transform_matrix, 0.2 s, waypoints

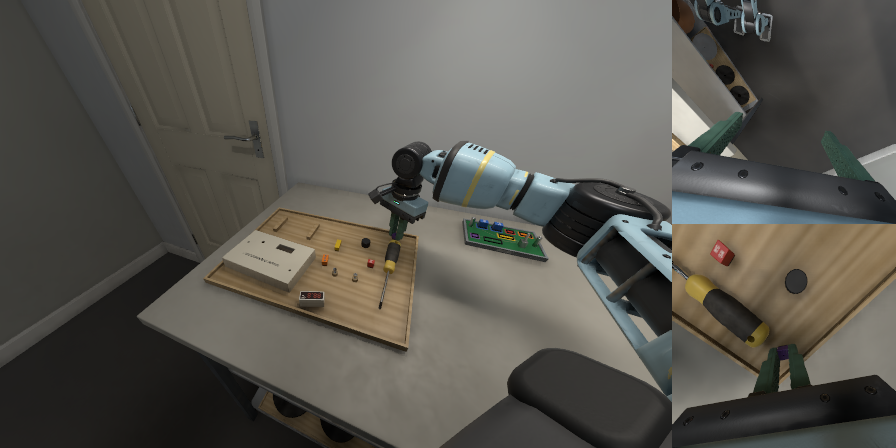R 583 -395 34, 0 2 -100, 99 17 0, 14. L 362 353 209, 0 0 -100, 0 100 0, 110. Base. Head -25 36. Camera 211 -37 421, 73 -34 -59, -42 -91 0
right matrix: -0.168 0.986 0.000 0.583 0.986 0.168 0.016 -0.395 0.015 0.002 -1.000 0.034; gripper: 0.014
left matrix: -1.000 0.000 0.000 0.362 0.000 1.000 0.000 0.353 0.000 0.000 -1.000 0.209; gripper: 0.110
base: 0.000 0.000 0.000
head: -0.437 0.628

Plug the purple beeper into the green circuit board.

right matrix: -0.166 0.986 0.005 0.581 0.986 0.166 0.003 -0.399 0.003 0.005 -1.000 0.068; gripper: 0.000
left matrix: -1.000 0.001 0.000 0.362 0.001 1.000 -0.001 0.353 0.000 -0.001 -1.000 0.209
